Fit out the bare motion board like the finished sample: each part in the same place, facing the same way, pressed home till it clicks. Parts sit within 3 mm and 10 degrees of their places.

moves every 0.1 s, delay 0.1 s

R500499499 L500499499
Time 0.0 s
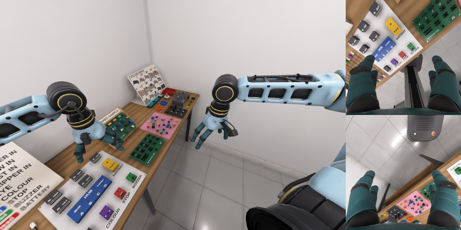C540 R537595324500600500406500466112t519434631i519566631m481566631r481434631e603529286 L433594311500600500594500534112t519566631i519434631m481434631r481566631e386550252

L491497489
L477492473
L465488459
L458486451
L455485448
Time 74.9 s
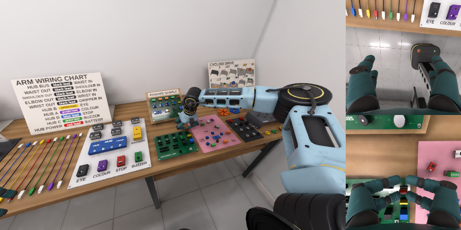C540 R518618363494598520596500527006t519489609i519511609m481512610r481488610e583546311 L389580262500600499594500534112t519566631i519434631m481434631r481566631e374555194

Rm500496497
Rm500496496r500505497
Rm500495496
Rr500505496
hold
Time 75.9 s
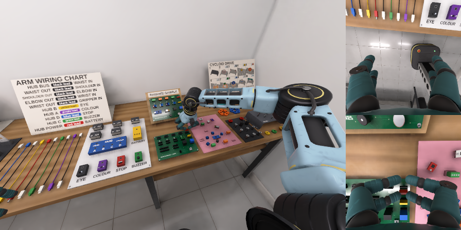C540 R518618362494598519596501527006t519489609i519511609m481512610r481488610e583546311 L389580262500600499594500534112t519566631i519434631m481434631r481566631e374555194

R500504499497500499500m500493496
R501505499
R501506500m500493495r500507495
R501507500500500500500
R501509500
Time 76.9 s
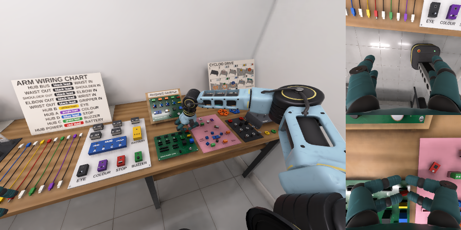C540 R518621363495599516596500527006t519489609i519511609m481515610r481491605e581548313 L389580263500600500594500534112t519566631i519434631m481434631r481566631e374555195

R500503499r500504502
R500501499m500486493r500504503e501497499
Rm500485493r500503504
Rm500485492r500503504
Rm500484491
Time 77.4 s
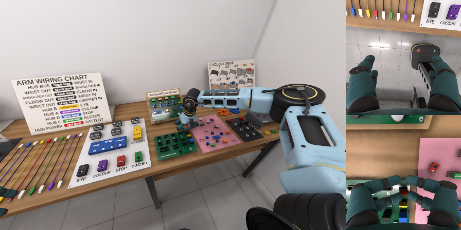C540 R518620363495599516596501527006t519489609i519511609m481515612r481491608e582547312 L389580263500600500594500534112t519566631i519434631m481434631r481566631e374555194

R499503499m500484489r500502503
Rm500483488r500502503
Rm500483487
Rt500489500i500510500m500493489r500489504
Rt500488500i500512500m500496489r500485504
Rm500498489r500483503
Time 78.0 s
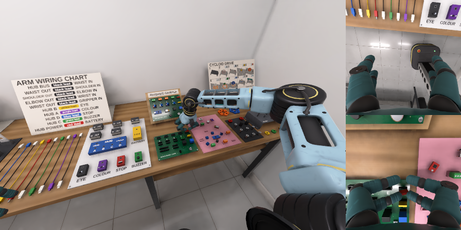C540 R518620363495599516596501527019t519482609i519517609m481512607r481485609e582547312 L389580263500600499594500534112t519566631i519434631m481434631r481566631e374555194

Rm500502494r500486502
Rm500505499r500495499
Rm500506501r500501498
R501498499m500506501
R501494499m500506504r500503498
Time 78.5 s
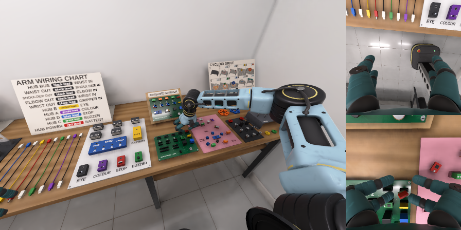C540 R518621362495598517596500527030t519477609i519523609m481518604r481475610e582547312 L389580262500600499594500534112t519566631i519434631m481434631r481566631e374555194

R501488499m500505505r500502499
R501484499
R501484499m500502503
R501489499
hold
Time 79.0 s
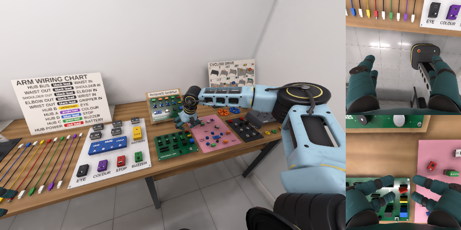C540 R518616362495598517596501527030t519477609i519523609m481523609r481477609e583545311 L389580262500600499594500534112t519566631i519434631m481434631r481566631e374555194

hold
hold
hold
R501499499501500504500
R502498499503499509500
R504497498504499515500
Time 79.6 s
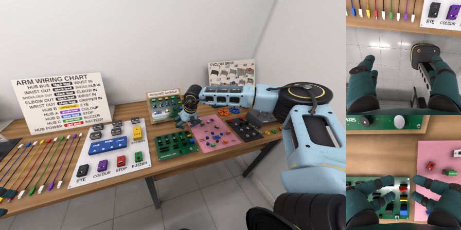C540 R518615362490598518596505527030t519477609i519523609m481523609r481477609e585546310 L389580262500600499594500534112t519566631i519434631m481434631r481566631e374555194

R506497498505500519500
R507497498504501522500
R506498498504501523500
R506500498504501523500
R506500498504502521500
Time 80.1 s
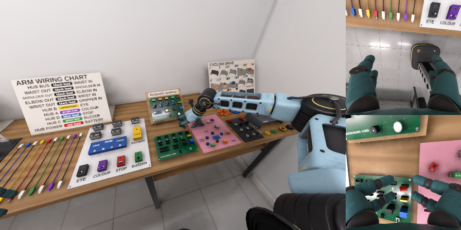C540 R519615362465590524592528528030t519477609i519523609m481523609r481477609e597551302 L389580262500600499594500534112t519566631i519434631m481434631r481566631e374555194

R506501498504502518500
R505501498503502515500
R503501499502501510500
R502500499
hold
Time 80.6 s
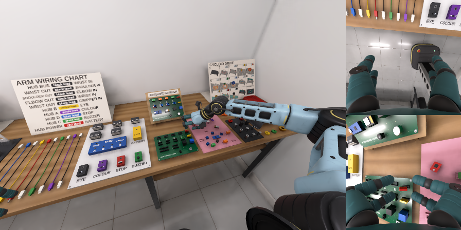C540 R520615362449581529585544527030t519477609i519523609m481523609r481477609e604555296 L389580263500600499594500534112t519566631i519434631m481434631r481566631e374555194

hold
hold
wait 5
R498504500498500501500
R496507500497500502500
R495510500
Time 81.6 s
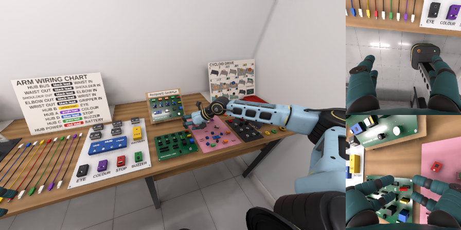C540 R520616362448581527585546527030t519477609i519523609m481523609r481477609e603555296 L389580263500600499594500534112t519566631i519434631m481434631r481566631e374555194

R495510500
R496508500
R497506499
hold
R499501499
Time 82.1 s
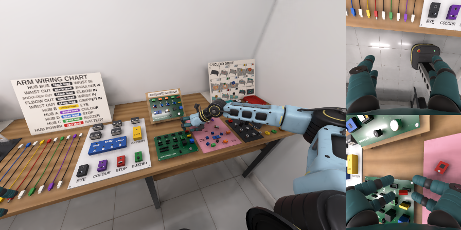C540 R518619362447581526584547526030t519477609i519523609m481523609r481477609e602556298 L389580262500600499594500534112t519566631i519434631m481434631r481566631e374555194

hold
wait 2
Rt500512500i500488500m500488500r500512500
Rt500502499i500497499m500497499r500503499
Rt500503500i500496500m500496500r500504500
Rt500505500i500495500m500495500r500505500
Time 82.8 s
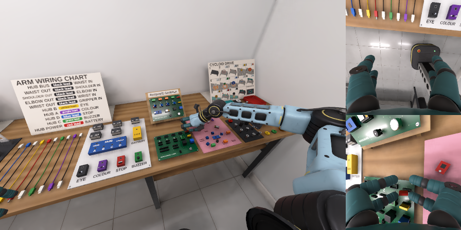C540 R518619362447581526584547526020t519482609i519518609m481518609r481482609e602556298 L389580263500600499594500534112t519566631i519434631m481434631r481566631e374555194

Rt500505500i500495500m500495500r500505500
Rt500505500i500495500m500495500r500505500
Rt500500499i500499499m500499499r500501499
Rt500501499i500498498m500497498r500503498
Ri500498498m500497497r500504497
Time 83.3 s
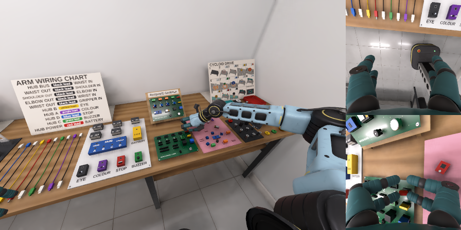C540 R518619362447581526584547526010t519487608i519513608m481514609r481486609e602556298 L389580263500600499594500534112t519566631i519434631m481434631r481566631e374555194

Rt500502499i500497498m500496497
Rt500502499m500497499
Rt500502499i500497499m500496499r500503499
Rt500502499i500497499m500495498r500504498
Rt500502500i500497499r500505498
Rt500502499m500494497r500506497
hold
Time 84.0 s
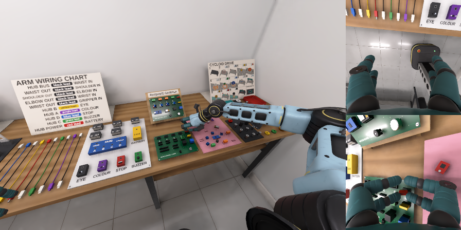C540 R518619362447581526584547526000t519491606i519508606m481512608r481487608e602556298 L389580263500600499594500534112t519566631i519434631m481434631r481566631e374555194

hold
Rt500498502i500503503m500499501r500502501
R500499499t500498503m500498501
R501499499r500502502
R501499500m500498501r500503501
R501498500m500497500
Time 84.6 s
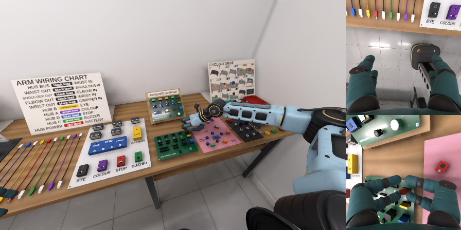C540 R518619362447581526584547526005t519489609i519510609m481512610r481488610e602556298 L389580263500600499594500534112t519566631i519434631m481434631r481566631e374555194

R502497500500500500500
R503495499
R503494499500499496500
R501494499499499489500m500497498r500503498
R498495500499498482500m500496498r500504497e481485517
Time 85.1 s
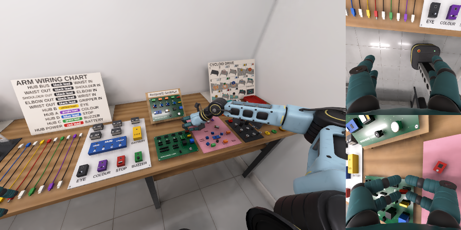C540 R519617362450583525586544526005t519489609i519511609m481512611r481488611e602555298 L389580263500600499594500534112t519566631i519434631m481434631r481566631e374555194

R496497501498498477500m500496497
R496498502498499474500
R496499502498499474500r500504496
R497500501498500475500
R497501501498500478500m500496496
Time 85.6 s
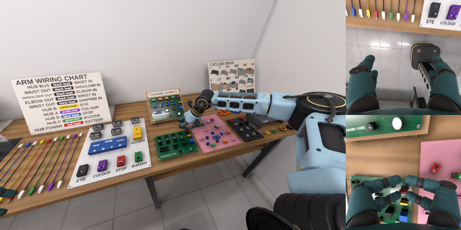C540 R518617363479595521595515527005t519489609i519511609m481512611r481488610e590548307 L389580262500600499594500534112t519566631i519434631m481434631r481566631e374555194

R498502500499501483500m500495496r500505496
Rr500505496
R500500499500500495500m500495496
hold
Rm500494496
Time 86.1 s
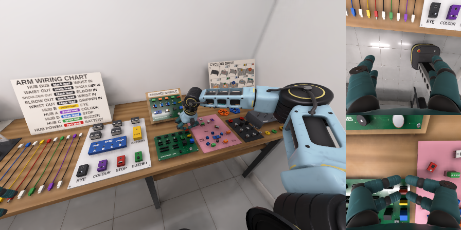C540 R518618363494598520596501527005t519489609i519511609m481512610r481488610e584546311 L389580262500600499594500534112t519566631i519434631m481434631r481566631e374555194

Rr500506496
Rm500494495
hold
Rm500493495
Rr500506495
Rr500507495
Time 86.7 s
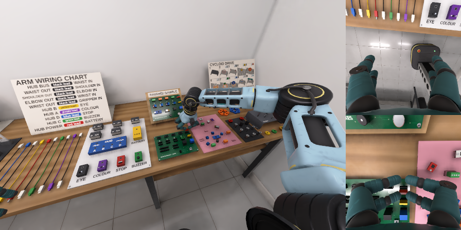C540 R518618363494598520596500527005t519489609i519511609m481512609r481488610e583546311 L389580262500600499594500534112t519566631i519434631m481434631r481566631e374555194

Rm500493495
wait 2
Rm500492495
hold
R501500500499500503500r500508495
R502502500497500509500
R502503500496500512500
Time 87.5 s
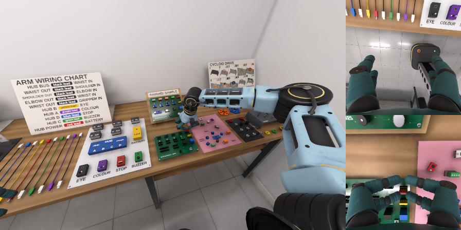C540 R518618363492598519596502527005t519489609i519511609m481512609r481488609e584546310 L389580262500600499594500534112t519566631i519434631m481434631r481566631e374555194

R503503499m500491494r500508494
R502503499498500506500
R502502500r500509494
R502502500500500499500
R501502499502500494500
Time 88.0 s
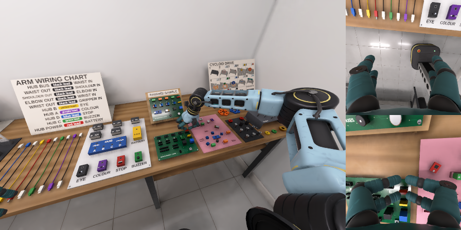C540 R518619363482597516596513526005t519489609i519511609m481512609r481488609e587548309 L389580262500600499594500534112t519566631i519434631m481434631r481566631e374555194

R499502499503500490500
R498502499503500490500m500490494
R499502499502500492500
Rr500510494
R500502499501500498500
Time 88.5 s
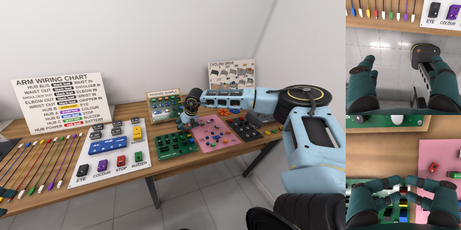C540 R518619363493598518596502527005t519489609i519511609m481512609r481488609e583547311 L389580263500600500594500534112t519566631i519434631m481434631r481566631e374555194

Rm500490493
Rm500489493r500510493
hold
Rr500511493
R501501499
R501500499
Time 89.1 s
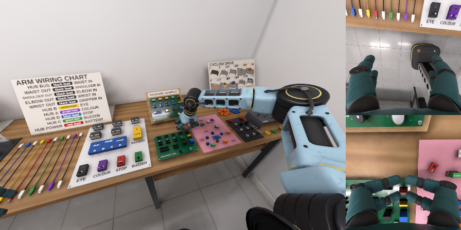C540 R518619363494598519596501527005t519489609i519511609m481512609r481488610e583547311 L389580263500600500594500534112t519566631i519434631m481434631r481566631e374555194

R501499499m500488493
Rr500512492
Rm500488492
R501501499
R501502499r500512491
